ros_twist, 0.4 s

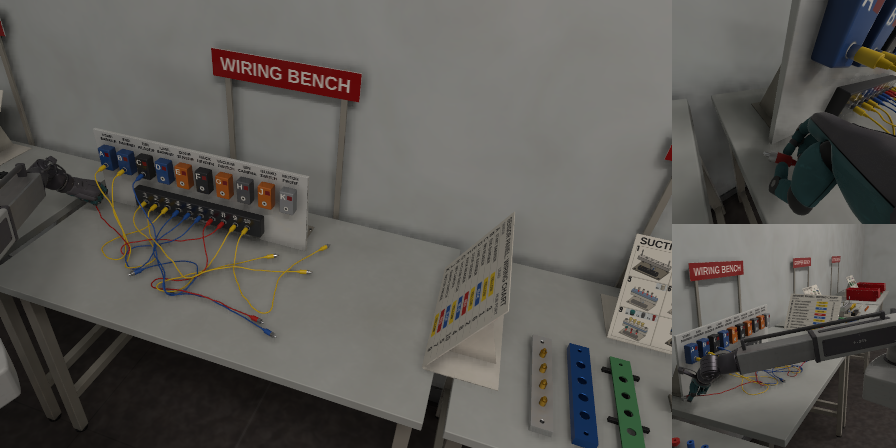R 694 523 30, 27 34 -90, 79 -62 0, 0, tips 18 35 104, 19 60 104, 7 33 80, -8 30 72, -17 31 64. Base. Camera -71 -984 1047, 68 44 -58, 58 -81 6

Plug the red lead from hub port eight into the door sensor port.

twist: {linear: {x: 0.002, y: -0.002, z: 0.057}, angular: {x: 0.00, y: 0.00, z: 0.00}}
gripper: {position: 0.000}
thumb: {thumb_x: 0.000, thumb_y: 0.000, thumb_z: 0.000}
index: {index_x: 0.000, index_y: 0.000, index_z: 0.000}
middle: {middle_x: 0.000, middle_y: 0.000, middle_z: 0.000}
ring: {ring_x: 0.000, ring_y: 0.001, ring_z: -0.005}
little: {little_x: 0.000, little_y: 0.000, little_z: 0.000}
cmd_vel: {linear: {x: 0.000, y: 0.000}, angular: {z: 0.000}}
